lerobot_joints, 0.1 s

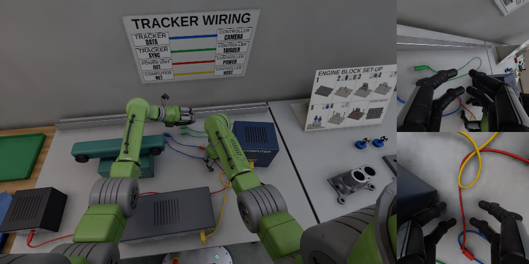R joints -11 -8 57 38 36 -114 -70, 485 -131 867, -8 -5 -100, -47 88 0, 59, tips 18 -38 147, 18 38 147, -18 21 146, -18 -21 146. L joints -5 11 42 40 71 -84 105, 647 -25 994, 29 -71 -64, -25 -70 67, 20, tips 18 18 146, 18 -18 147, -18 -3 144, -18 15 146. Torso joints 827. Base. Head -6 55. Camera 104 -8 1663, 57 -6 -82, -11 -99 0
{"right_j1.pos": -10.5, "right_j2.pos": -7.8, "right_j3.pos": 57.4, "right_j4.pos": 38.2, "right_j5.pos": 35.6, "right_j6.pos": -113.8, "right_j7.pos": -70.0, "right_grip.pos": 47, "right_thumb_x.pos": 18.3, "right_thumb_y.pos": -37.8, "right_thumb_z.pos": 146.8, "right_index_x.pos": 18.4, "right_index_y.pos": 37.5, "right_index_z.pos": 146.9, "right_middle_x.pos": -18.4, "right_middle_y.pos": 20.7, "right_middle_z.pos": 146.3, "right_ring_x.pos": -18.4, "right_ring_y.pos": -21.0, "right_ring_z.pos": 146.5, "left_j1.pos": -5.1, "left_j2.pos": 10.8, "left_j3.pos": 42.2, "left_j4.pos": 40.0, "left_j5.pos": 70.5, "left_j6.pos": -84.2, "left_j7.pos": 104.7, "left_grip.pos": 16, "left_thumb_x.pos": 18.4, "left_thumb_y.pos": 17.9, "left_thumb_z.pos": 146.4, "left_index_x.pos": 18.4, "left_index_y.pos": -18.0, "left_index_z.pos": 147.0, "left_middle_x.pos": -18.4, "left_middle_y.pos": -3.4, "left_middle_z.pos": 144.0, "left_ring_x.pos": -18.4, "left_ring_y.pos": 14.7, "left_ring_z.pos": 145.6, "t1.pos": 827.2, "forward.pos": 0.0, "left.pos": 0.0, "turn_left.pos": 0.0, "pan.pos": -6.1, "tilt.pos": 54.9}

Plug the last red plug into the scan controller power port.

{"right_j1.pos": -10.6, "right_j2.pos": -7.3, "right_j3.pos": 56.7, "right_j4.pos": 37.7, "right_j5.pos": 35.5, "right_j6.pos": -113.5, "right_j7.pos": -70.1, "right_grip.pos": 48, "right_thumb_x.pos": 18.3, "right_thumb_y.pos": -38.2, "right_thumb_z.pos": 147.0, "right_index_x.pos": 18.4, "right_index_y.pos": 37.8, "right_index_z.pos": 147.0, "right_middle_x.pos": -18.4, "right_middle_y.pos": 6.7, "right_middle_z.pos": 143.3, "right_ring_x.pos": -18.4, "right_ring_y.pos": -7.0, "right_ring_z.pos": 143.5, "left_j1.pos": -5.1, "left_j2.pos": 11.0, "left_j3.pos": 42.0, "left_j4.pos": 39.8, "left_j5.pos": 70.5, "left_j6.pos": -84.2, "left_j7.pos": 104.7, "left_grip.pos": 16, "left_thumb_x.pos": 18.4, "left_thumb_y.pos": 17.9, "left_thumb_z.pos": 146.4, "left_index_x.pos": 18.4, "left_index_y.pos": -17.2, "left_index_z.pos": 147.1, "left_middle_x.pos": -17.4, "left_middle_y.pos": -3.1, "left_middle_z.pos": 143.9, "left_ring_x.pos": -19.4, "left_ring_y.pos": 14.0, "left_ring_z.pos": 145.6, "t1.pos": 826.8, "forward.pos": 0.0, "left.pos": 0.2, "turn_left.pos": 0.0, "pan.pos": -6.1, "tilt.pos": 54.8}
